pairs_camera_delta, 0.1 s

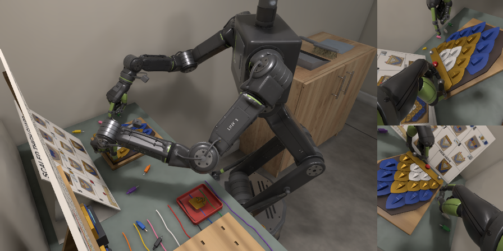R -298 -55 1177, -1 79 61, -70 43 -57, 0, tips 33 78 94, 29 110 121, 5 40 64, -10 37 59, -22 38 55. L -290 115 1011, 1 78 62, 61 49 -62, 5, tips 19 -33 106, 18 -60 108, 6 -45 63, -10 -43 56, -22 -42 51. Base. Camera 753, -2 -78 -63

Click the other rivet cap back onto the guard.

R: position x=-1 y=+0 z=+0 thumb thumb_x=+0 thumb_y=+0 thumb_z=+0 index index_x=+0 index_y=+0 index_z=+0 middle middle_x=+0 middle_y=+0 middle_z=+0 ring ring_x=+0 ring_y=+0 ring_z=+0 little little_x=+0 little_y=+0 little_z=+0 | L: position x=+0 y=+7 z=+4 rotation rx=-0.2 ry=+0.2 rz=-0.3 grip=-5 thumb thumb_x=+0 thumb_y=-10 thumb_z=-4 index index_x=+3 index_y=+12 index_z=-7 middle middle_x=+0 middle_y=+0 middle_z=+0 ring ring_x=+0 ring_y=+0 ring_z=+0 little little_x=+0 little_y=+0 little_z=+0 | base forward=+0 left=+0 turn_left=+0.0
